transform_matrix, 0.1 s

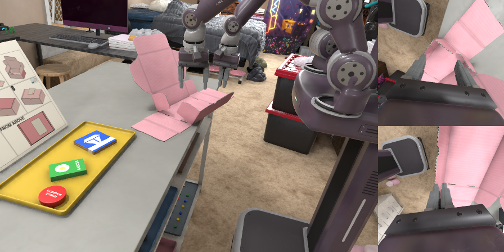R 415 -80 921, 0 1 -100, 100 -1 0, 8. L 494 88 957, -6 -14 -99, 98 18 -8, 71. Base. Camera 287 979 1283, 20 -86 -47, -96 -27 10
right matrix: 0.010 1.000 0.000 0.415 1.000 -0.010 0.007 -0.080 0.007 0.000 -1.000 0.921; gripper: 0.008
left matrix: -0.187 0.981 -0.055 0.494 0.975 0.178 -0.137 0.088 -0.124 -0.079 -0.989 0.957; gripper: 0.071
base: 0.000 0.000 0.000

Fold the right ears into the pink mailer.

right matrix: -0.128 0.991 -0.029 0.408 0.988 0.130 0.080 -0.091 0.083 -0.018 -0.996 0.919; gripper: 0.007
left matrix: -0.063 0.997 -0.046 0.505 0.993 0.058 -0.105 0.062 -0.102 -0.052 -0.993 0.947; gripper: 0.073
